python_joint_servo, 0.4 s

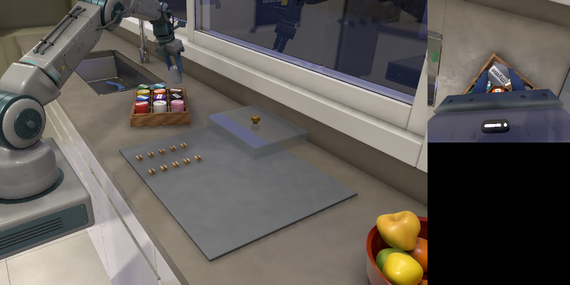R joints -31 57 12 50 -19 57 27, 684 417 142, 30 9 -95, 28 -96 0, 45. Torso joints 613. Base. Camera 12 -847 563, 49 74 -46, 83 -56 0
arm.servo_j([-0.537, 0.989, 0.202, 0.875, -0.325, 1.004, 0.474])
arm.gripper.move(0.045)
torso.move(0.613)
base.move(0.000, 0.000, 0.000)

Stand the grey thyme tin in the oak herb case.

arm.servo_j([-0.560, 1.021, 0.198, 0.823, -0.329, 1.017, 0.482])
arm.gripper.move(0.035)
